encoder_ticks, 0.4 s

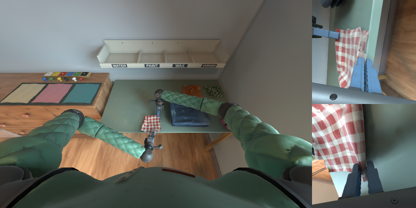R joints 52 25 -82 84 82 -88 -32, 645 -17 790, -47 7 -88, 88 1 -47, 12. L joints 50 30 -125 115 -34 -87 24, 476 23 773, 88 -20 -43, -42 10 -90, 3. Torso joints 869. Base. Head 0 52. Camera 139 1 1620, 61 0 -79, 0 -100 0
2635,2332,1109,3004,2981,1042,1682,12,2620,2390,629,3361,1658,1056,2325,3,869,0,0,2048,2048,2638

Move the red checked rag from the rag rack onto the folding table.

2635,2332,1110,3004,2981,1042,1682,7,2612,2378,664,3370,1725,1030,2306,0,869,0,0,2048,2048,2638
